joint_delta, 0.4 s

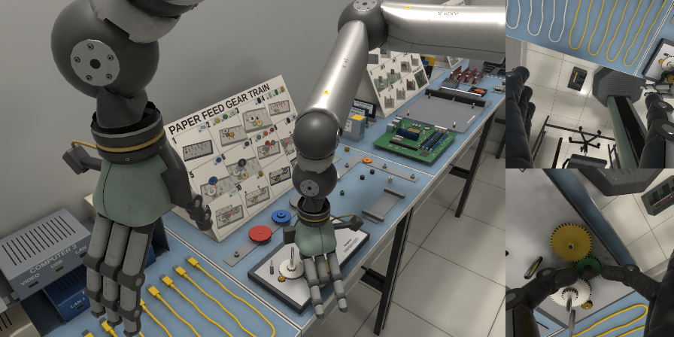R joints 94 2 -114 102 -64 1 55, 404 49 832, -3 3 -100, -68 73 5, 22, tips 0 -21 129, 23 95 136, 0 19 131, -23 98 134. L joints -18 145 19 113 -56 42 -125, 474 341 1120, 0 0 -100, 0 -100 0, 126, tips 0 76 145, 23 -74 147, 0 -74 147, -23 -74 147. Torso joints 729. Base. Camera 233 533 1426, 44 -71 -55, -87 -49 -5

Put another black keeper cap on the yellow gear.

R516507515514488512508501t500501500i500506494m500500500r500505495 B500500500
